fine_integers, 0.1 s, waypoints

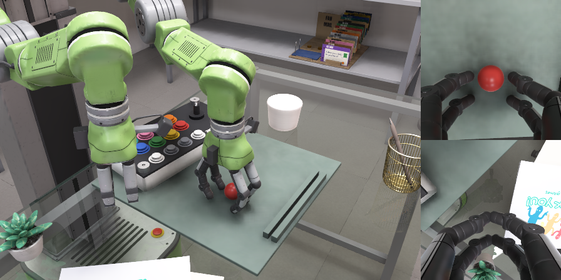R 461 -262 113, -3 -2 -100, 73 -68 -1, 0, tips 18 -5 147, 18 5 146, -18 7 146, -18 -4 146. L 560 -85 25, 0 0 -100, 99 -14 0, 45, tips 19 30 147, 18 -31 147, -18 -31 147, -18 31 146. Base. Camera 871 -600 551, -47 69 -55, 84 55 -2
46107,-26203,11282,28752,12484,-499,0,1813,-538,14722,1842,517,14619,-1842,657,14635,-1842,-427,14598,55959,-8500,2530,-23682,-20598,-35,4476,1866,3011,14700,1842,-3065,14678,-1842,-3052,14678,-1842,3072,14642,0,0,0

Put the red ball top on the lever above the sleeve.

46066,-26155,11316,28820,12263,-526,0,1831,552,14203,1842,-844,13989,-1842,-636,14049,-1842,866,14031,55959,-8500,2530,-23714,-20623,-42,3737,1866,2411,14700,1842,-2465,14678,-1842,-2452,14678,-1842,2572,14642,-65,-3,-1
